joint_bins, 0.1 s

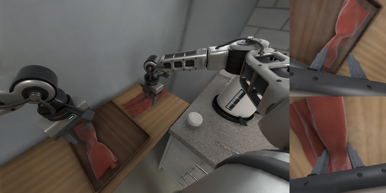R joints 87 42 -105 90 -92 73 -62, 483 -214 17, 0 0 -100, -94 -35 0, 44. L joints 85 38 -87 120 -94 92 -59, 354 105 102, 0 0 -100, -62 78 0, 50. Torso joints 481. Base. Head -22 45. Camera 115 -31 446, 66 -27 -71, -37 -93 0

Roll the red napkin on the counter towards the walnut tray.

128 128 128 128 128 128 128 100 128 128 128 128 128 128 128 116 128 128 128 128 128 128
